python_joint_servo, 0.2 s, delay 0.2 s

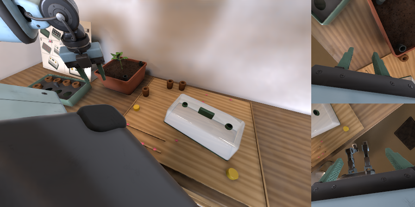R joints 138 32 -59 120 -56 116 -81, 339 -137 271, 0 0 -100, 0 -100 0, 110. L joints 79 122 -36 133 -71 85 -91, 284 482 147, 4 10 -99, 92 -38 0, 49. Torso joints 324. Base. Head 46 48. Camera 195 56 404, 47 48 -74, 72 -70 0
right.servo_j([2.412, 0.559, -1.022, 2.087, -0.975, 2.017, -1.407])
right.gripper.move(0.110)
left.servo_j([1.370, 2.129, -0.631, 2.323, -1.236, 1.488, -1.592])
left.gripper.move(0.049)
torso.move(0.324)
base.move(0.000, 0.000, 0.000)
head.move(0.798, 0.831)

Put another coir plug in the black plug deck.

right.servo_j([2.412, 0.559, -1.022, 2.087, -0.975, 2.016, -1.408])
left.servo_j([1.135, 1.863, -0.256, 2.335, -1.275, 1.631, -1.567])
left.gripper.move(0.050)
